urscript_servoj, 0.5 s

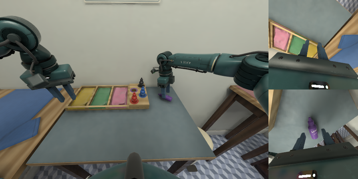R joints 103 24 -110 70 -76 95 -10, 538 -194 43, -14 -20 -97, 79 -61 0, 55. L joints 123 63 -98 122 -71 97 -104, 369 254 164, 10 0 -99, -30 95 -3, 29. Torso joints 251. Base. Head 0 37. Camera 116 0 393, 80 0 -60, 0 -100 0
servoj([1.8033, 0.4192, -1.9214, 1.2152, -1.3288, 1.6543, -0.1810]) # right
rq_move(127) # right
servoj([2.1411, 1.1075, -1.7104, 2.1240, -1.2455, 1.7014, -1.8102]) # left
rq_move(188) # left
set_torso([0.251])
set_base([0.000, 0.000, 0.0000])
set_head([0.0002, 0.6491])

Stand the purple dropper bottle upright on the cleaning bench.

servoj([1.7802, 0.4127, -1.9281, 1.2111, -1.3399, 1.6364, -0.1769]) # right
